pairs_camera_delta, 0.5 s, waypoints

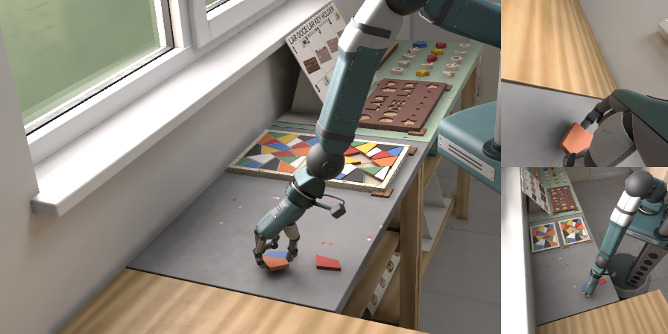R 52 191 1507, 3 84 55, -95 20 -25, 27, tips 15 17 124, 16 75 125, 6 43 69. Base. Camera 866, -8 -89 -44

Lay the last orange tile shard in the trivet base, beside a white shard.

position x=+0 y=-8 z=-2 rotation rx=+0.1 ry=+0.1 rz=+0.0 grip=-15 thumb thumb_x=+1 thumb_y=+3 thumb_z=-1 index index_x=+0 index_y=-4 index_z=-1 middle middle_x=+0 middle_y=+0 middle_z=+0 | base forward=+0 left=+0 turn_left=+0.0
